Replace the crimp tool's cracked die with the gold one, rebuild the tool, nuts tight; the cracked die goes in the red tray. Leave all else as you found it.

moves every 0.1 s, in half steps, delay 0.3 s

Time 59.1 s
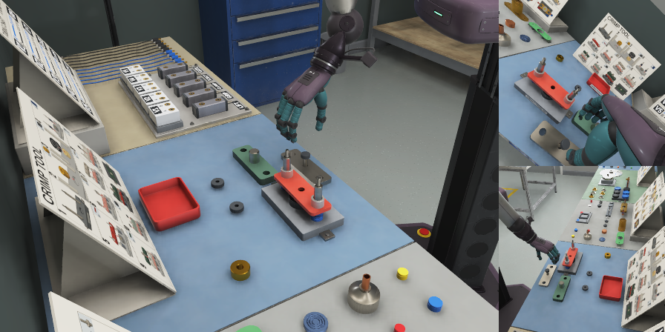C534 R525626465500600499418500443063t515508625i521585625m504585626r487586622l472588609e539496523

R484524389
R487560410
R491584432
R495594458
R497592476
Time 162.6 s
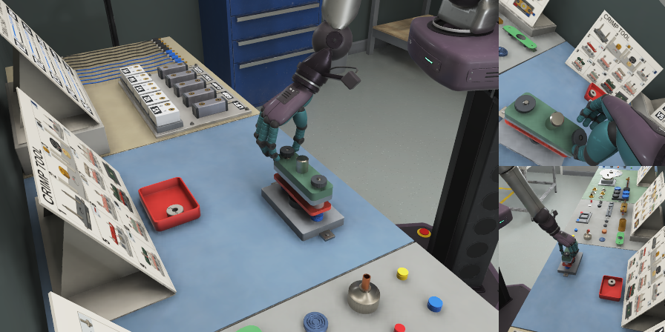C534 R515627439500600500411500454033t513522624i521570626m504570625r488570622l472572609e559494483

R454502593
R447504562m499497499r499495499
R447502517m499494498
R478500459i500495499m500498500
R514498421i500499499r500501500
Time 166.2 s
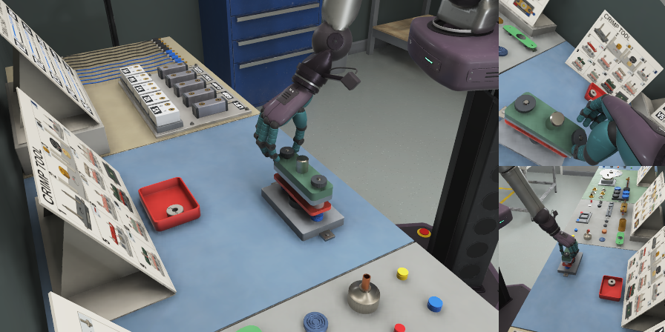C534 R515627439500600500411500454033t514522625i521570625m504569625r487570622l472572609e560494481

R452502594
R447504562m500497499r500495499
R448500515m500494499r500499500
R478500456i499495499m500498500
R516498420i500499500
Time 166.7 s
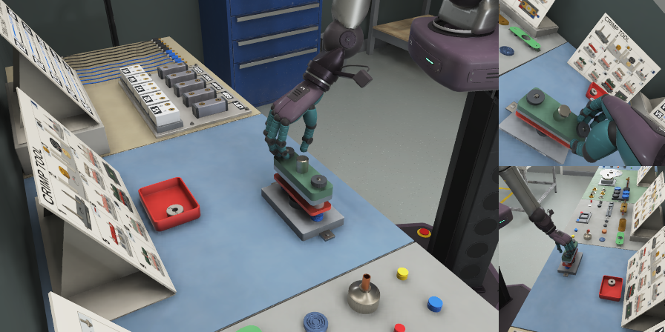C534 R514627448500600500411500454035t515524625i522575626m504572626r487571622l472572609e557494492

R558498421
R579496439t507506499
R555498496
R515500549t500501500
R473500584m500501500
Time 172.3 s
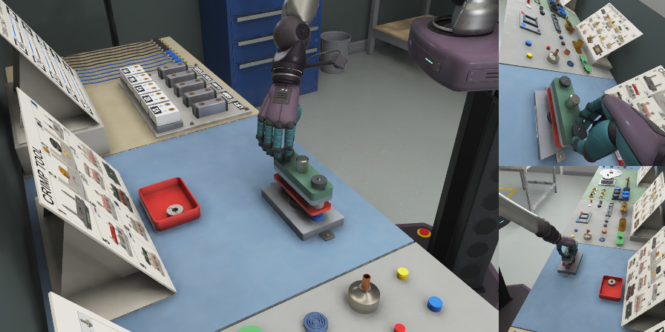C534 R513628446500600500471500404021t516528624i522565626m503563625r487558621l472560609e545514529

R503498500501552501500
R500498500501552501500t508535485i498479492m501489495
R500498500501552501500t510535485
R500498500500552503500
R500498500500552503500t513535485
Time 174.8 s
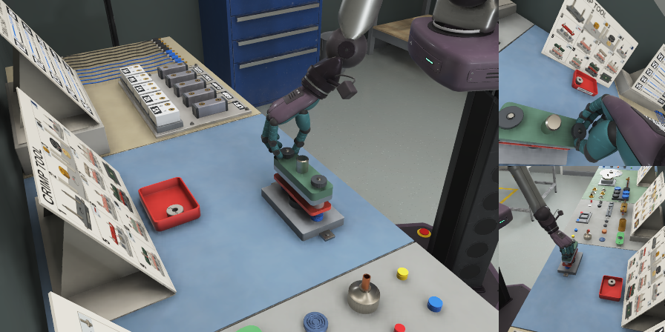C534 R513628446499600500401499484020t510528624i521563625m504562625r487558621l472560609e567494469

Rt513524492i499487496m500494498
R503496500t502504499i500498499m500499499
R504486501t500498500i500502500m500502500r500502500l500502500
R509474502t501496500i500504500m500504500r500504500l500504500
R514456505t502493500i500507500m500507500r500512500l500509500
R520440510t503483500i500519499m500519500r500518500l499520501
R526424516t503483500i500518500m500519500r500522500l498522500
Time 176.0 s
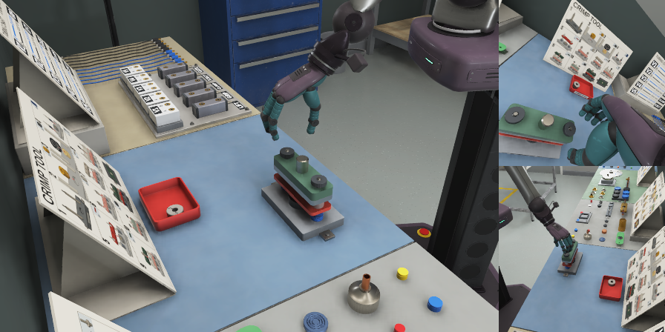C534 R518613448499600500402499482062t514508624i521585626m504585625r487584622l471586610e583482474

R513478506t501500500
hold
hold
hold
hold
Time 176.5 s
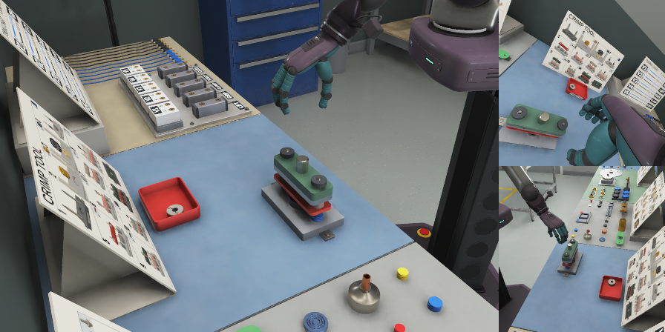C534 R522604450499600500402499482062t515508624i521585626m504585625r487585622l473588609e595479474

hold
hold
hold
hold
hold
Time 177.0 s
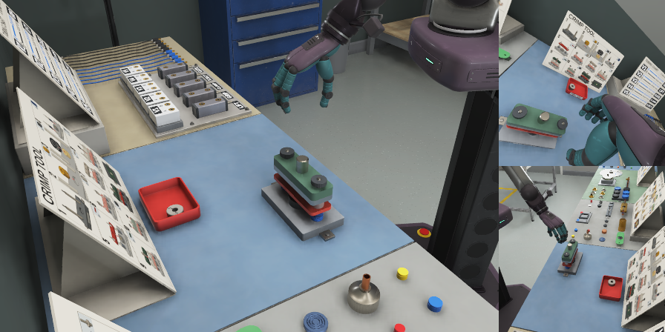C534 R522603450499600500402499482062t515508624i521585626m504585625r487585622l473588609e596479474

hold
hold
hold
hold
hold
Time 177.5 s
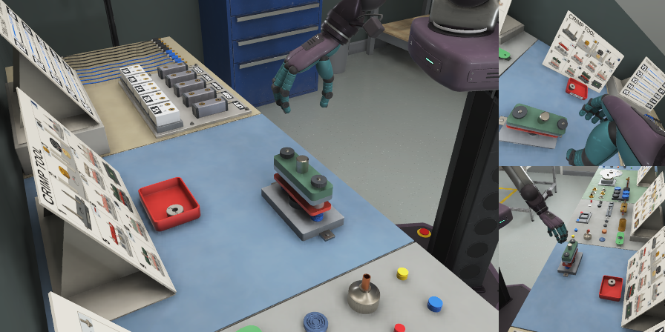C534 R522603450499600500402499482062t515508624i521585626m504585625r487585622l473588609e596479474

done
